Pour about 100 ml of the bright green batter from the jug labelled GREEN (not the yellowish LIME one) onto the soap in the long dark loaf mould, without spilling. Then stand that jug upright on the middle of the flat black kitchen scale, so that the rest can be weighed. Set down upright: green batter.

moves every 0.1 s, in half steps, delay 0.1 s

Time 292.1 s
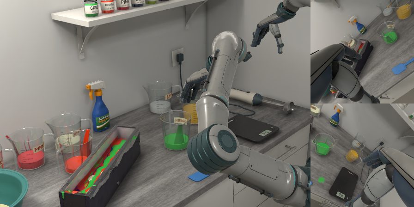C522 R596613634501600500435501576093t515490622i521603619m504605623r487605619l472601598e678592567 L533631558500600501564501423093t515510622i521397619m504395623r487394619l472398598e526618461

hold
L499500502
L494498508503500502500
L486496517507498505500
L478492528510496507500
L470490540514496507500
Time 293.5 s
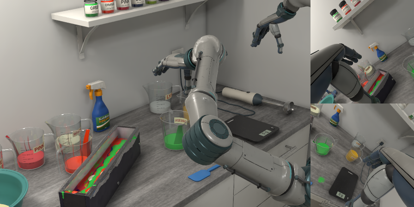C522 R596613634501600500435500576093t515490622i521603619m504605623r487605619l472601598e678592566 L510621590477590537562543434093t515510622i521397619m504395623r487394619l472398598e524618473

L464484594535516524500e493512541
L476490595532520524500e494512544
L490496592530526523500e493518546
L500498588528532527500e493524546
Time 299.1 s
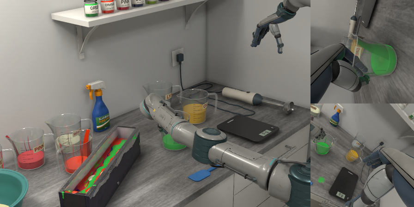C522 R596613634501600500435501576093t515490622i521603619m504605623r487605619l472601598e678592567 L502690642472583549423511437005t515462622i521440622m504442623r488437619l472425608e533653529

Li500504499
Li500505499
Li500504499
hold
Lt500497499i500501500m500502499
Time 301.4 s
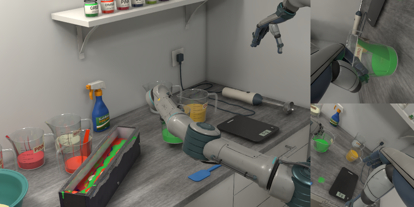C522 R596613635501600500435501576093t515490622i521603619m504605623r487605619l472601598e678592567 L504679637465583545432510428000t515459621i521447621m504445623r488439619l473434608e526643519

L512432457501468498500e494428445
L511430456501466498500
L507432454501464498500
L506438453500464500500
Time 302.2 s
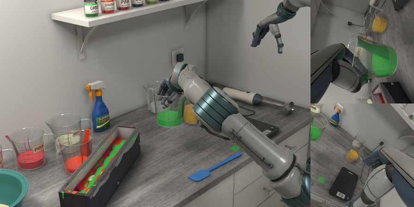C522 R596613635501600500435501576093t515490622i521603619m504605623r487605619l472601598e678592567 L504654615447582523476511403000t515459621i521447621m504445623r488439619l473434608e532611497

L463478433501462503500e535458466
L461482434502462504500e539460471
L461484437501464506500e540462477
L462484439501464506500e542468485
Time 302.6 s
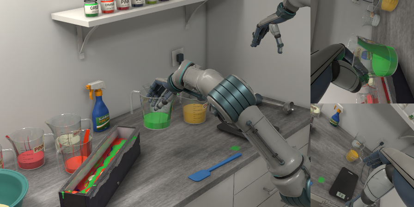C522 R596613634501600500435501576093t515490622i521603619m504605623r487605619l472601598e678592567 L496650600441580508504513401000t515459621i521447621m504445623r488439619l473434608e540601489

L459486443502464508500e542472495
L455490445502464511500e542474502
L452492450501464513500e541478514
L452494453499464516500e539484524
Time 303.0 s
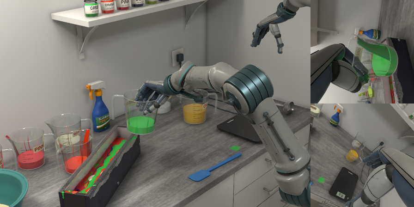C522 R596613634501600500435501576093t515490622i521603619m504605623r487605619l472601598e678592567 L486647586436577492530515406000t515459621i521447621m504445623r488439619l473434608e549594487

L451494454497464518500e536488529
L452496457497464518500e529492535
L452498457497464518500
L454500461495466518500t504471484i499516493r500503499l500501500
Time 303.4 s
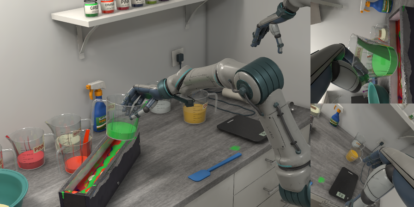C522 R596613634501600500435501576093t515490622i521603619m504605623r487605619l472601598e678592567 L475646575433568472553518417000t515459621i521447621m504445623r488439619l473434608e556592493

L457504468494468520500
L459508472492470522500
L464510478489472524500
L468512483487472523500i502517493r500503499l500501500e503530566
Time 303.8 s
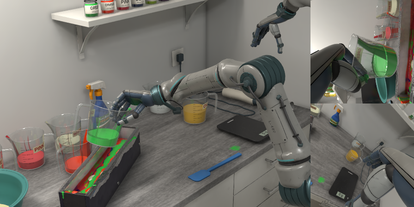C522 R596613634501600500435501576093t515490622i521603619m504605623r487605619l472601598e678591566 L465647567433557453568523431000t514459621i517447620m504445623r488439619l473435608e560593504

L469514486487474523500e496538565
L469516486484474523500e493544566
L467516484484474523500i499515494l499502500e487550564
L467516484482474522500e482554558
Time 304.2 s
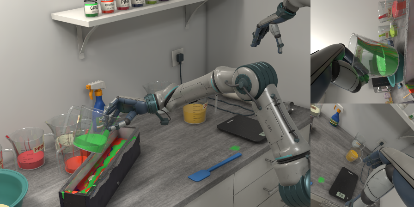C522 R596613634501600500435501576093t515490622i521603619m504605623r487605619l472601598e678592566 L458650563437540434577528443000t515460621i522448620m504445622r488439619l473435608e560601518

L469516486482474519500e476560552
L469516486482476519500e474562545
L475512487484480516500i502516493m501510495l500502500
L481508489486484513500
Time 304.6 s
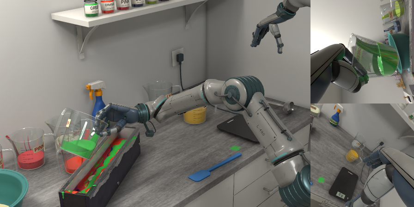C522 R596613635501600500435501576093t515490622i521603619m504605623r487605619l472601598e678592566 L452653559447522418583532454000t514460621i517448620m504445622r488439619l472435608e555613529

L486506493492488509500
L492502494494492505500i499514494l500503500
L497500498
L500498500499500504500
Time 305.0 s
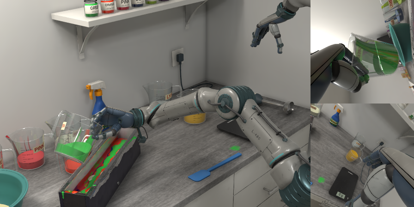C522 R596613635501600500435501576093t515490622i521603619m504605623r487605619l472601598e678592566 L449654558453515413585533459000t515460621i521448620m505445622r488439619l472436608e551621533

Li500516493l500505500
hold
hold
Ll501505499
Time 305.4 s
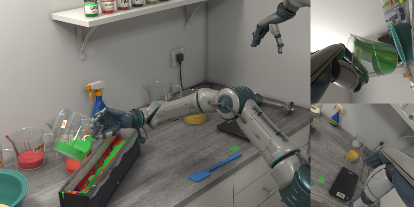C522 R596613635501600500435501576093t515490622i521603619m504605623r487605619l472601598e678592567 L449654558453514413585534459000t515459621i519447620m505445622r488439619l472438608e551622533

hold
hold
Li501517493l501501500
hold
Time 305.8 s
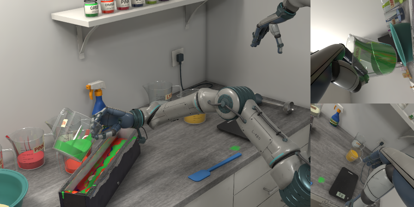C522 R596613634501600500435501576093t515490622i521603619m504605623r487605619l472601598e678592567 L449654558453514413585534459000t515459621i519447620m505446622r488440618l472439608e551622533

hold
Li500514494l500504499
hold
hold
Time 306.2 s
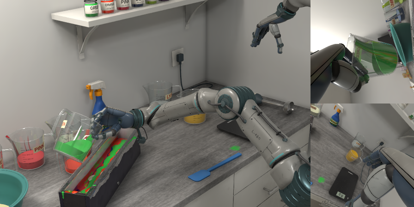C522 R596613634501600500435501576093t515490622i521603619m504605623r487605619l472601598e678592567 L449654558453514413585534459000t515460621i518448620m505446622r488440618l472438608e551622533

Li502518492l501500500
hold
hold
Li499514494l501502500
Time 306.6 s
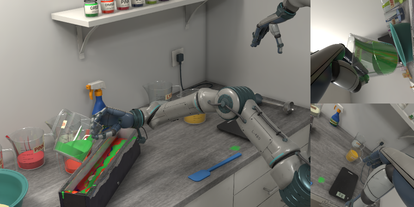C522 R596613634501600500435501576093t515490622i521603619m504605623r487605619l472601598e678592567 L449654558453514413585534459000t515460621i521448620m505445622r488439618l473437608e551622533

hold
Li498513495l500504500
Li498512495l500505499
hold
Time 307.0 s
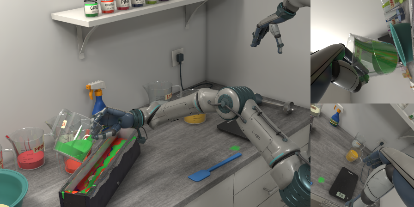C522 R596613634501600500435501576093t515490622i521603619m504605623r487605619l472601598e678592567 L449654558453514413585534459000t515460621i521448620m505445622r488440618l473438608e551622533

Li499514494
Li498513494l501501500
Ll501500500
Li500516493
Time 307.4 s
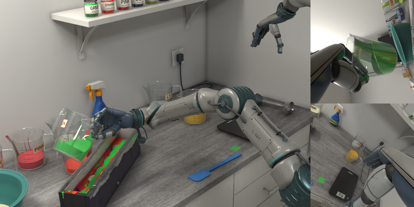C522 R596613634501600500435501576093t515490622i521603619m504605623r487605619l472601598e678592567 L449654558453514413585534459000t515459621i518447620m505445622r488440618l473438608e551622533

Li502518492l501503500
Li501516493
Li498512495
Li499514494l500504500
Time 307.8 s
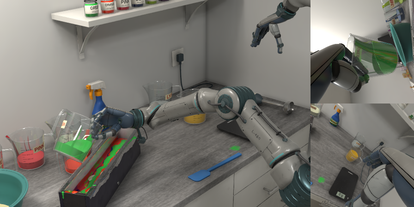C522 R596613634501600500435501576093t515490622i521603619m504605623r487605619l472601598e678592567 L449654558453514413585534459000t515459621i520447620m505445622r488439618l473438608e551622533

hold
Li500516493l500504500
Li502518492
hold
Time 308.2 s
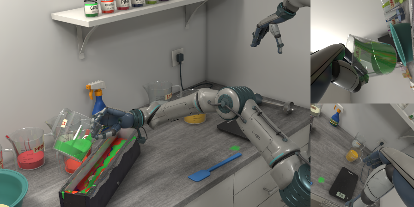C522 R596613634501600500435501576093t515490622i521603619m504605623r487605619l472601598e678592567 L449654558453514413585534459000t515459621i520447620m505446622r488440618l473439608e551622533

Li499515494
hold
Li498513495
Lt502470483i495504498
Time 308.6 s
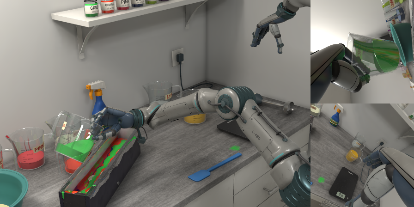C522 R596613634501600500435501576093t515490622i521603619m504605623r487605619l472601598e678592567 L449654558453514413585534459000t517461622i526450620m505445622r488438619l473441608e551622533

Lt503469482
Li498508496l502501500
Li498512495r500504499
hold
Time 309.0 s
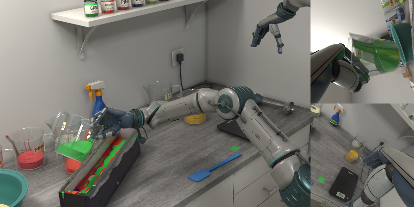C522 R596613634501600500435501576093t515490622i521603619m504605623r487605619l472601598e678592567 L449654558453514413585534459000t516460621i522448620m505445623r488438619l472442608e551622533

hold
hold
hold
hold
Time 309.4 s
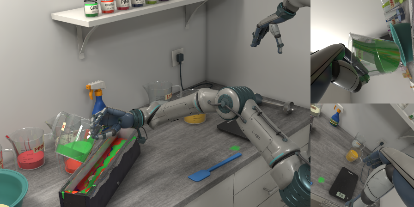C522 R596613634501600500435501576093t515490622i521603619m504605623r487605619l472601598e678592567 L449654558453514413585534459000t516460621i521448620m505445623r487438619l472442608e551622533

hold
hold
Lt503471484r500505498l503501500
hold
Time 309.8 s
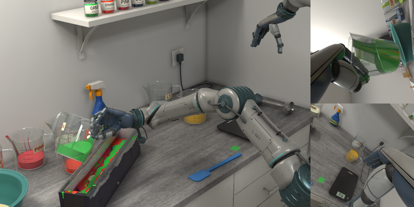C522 R596613634501600500435501576093t515490622i521603619m504605623r487605619l472601598e678592567 L449654558453514413585534459000t516460621i521448620m505445623r487438619l472442608e551622533

hold
hold
hold
hold
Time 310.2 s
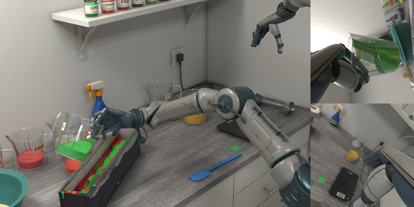C522 R596613634501600500435501576093t515490622i521603619m504605623r487605619l472601598e678592567 L449654558453514413585534459000t516460621i521448620m505445623r487438619l472442608e551622533

hold
hold
hold
hold
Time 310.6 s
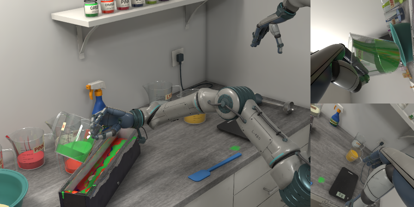C522 R596613634501600500435501576093t515490622i521603619m504605623r487605619l472601598e678592567 L449654558453514413585534459000t516460621i521448620m505445623r487438619l472442608e551622533

Lt502471483l504501500
hold
hold
hold
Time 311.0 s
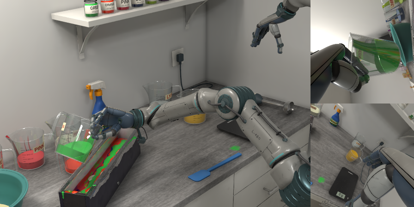C522 R596613634501600500435501576093t515490622i521603619m504605623r487605619l472601598e678592567 L449654558453514413585534459000t516460621i521448620m505445623r487438619l473441607e551622533

hold
hold
hold
hold
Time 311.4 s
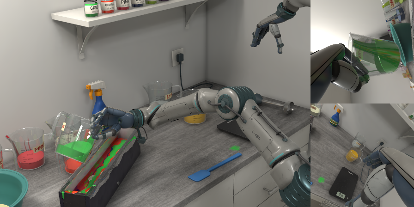C522 R596613634501600500435501576093t515490622i521603619m504605623r487605619l472601598e678592567 L449654558453514413585534459000t516460621i521448620m505445623r487438619l473441607e551622533

hold
hold
hold
hold
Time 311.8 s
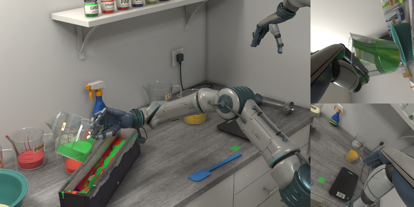C522 R596613634501600500435501576093t515490622i521603619m504605623r487605619l472601598e678592567 L449654558453514413585534459000t516460621i521448620m505445623r487438619l473441607e551622533

hold
hold
hold
hold
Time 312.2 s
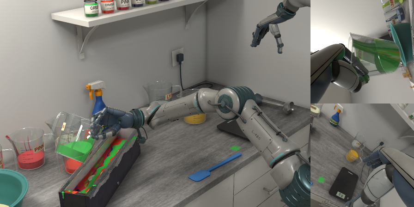C522 R596613634501600500435501576093t515490622i521603619m504605623r487605619l472601598e678592567 L449654558453514413585534459000t516460621i521448620m505445623r487438619l473441607e551622533

hold
hold
hold
hold
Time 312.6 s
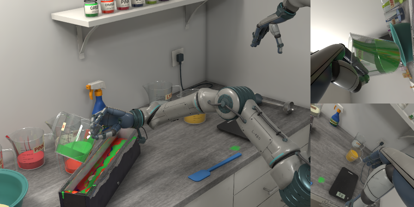C522 R596613634501600500435501576093t515490622i521603619m504605623r487605619l472601598e678592567 L449654558453514413585534459000t516460621i521448620m505445623r487438619l473441607e551622533

hold
hold
hold
hold
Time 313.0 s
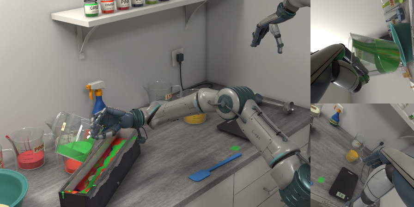C522 R596613634501600500435501576093t515490622i521603619m504605623r487605619l472601598e678592567 L449654558453514413585534459000t516460621i521448620m505445623r487438619l473441607e551622533

hold
hold
hold
Lt502471484i499511496r501505498l504501500
